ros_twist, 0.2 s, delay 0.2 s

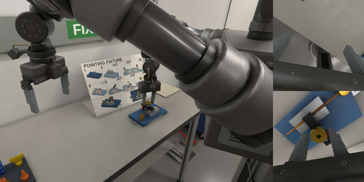R 415 -221 83, 0 0 -100, 75 66 0, 41. L 583 247 302, 0 0 -100, 0 -100 0, 110. Base. Camera 181 582 575, 32 -83 -46, -93 -38 4

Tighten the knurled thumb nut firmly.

right_twist: {linear: {x: -0.003, y: -0.001, z: 0.001}, angular: {x: 0.00, y: 0.00, z: 2.23}}
right_gripper: {position: 0.041}
left_twist: {linear: {x: 0.000, y: 0.000, z: 0.000}, angular: {x: 0.00, y: 0.00, z: 0.00}}
left_gripper: {position: 0.110}
cmd_vel: {linear: {x: 0.000, y: 0.000}, angular: {z: 0.00}}
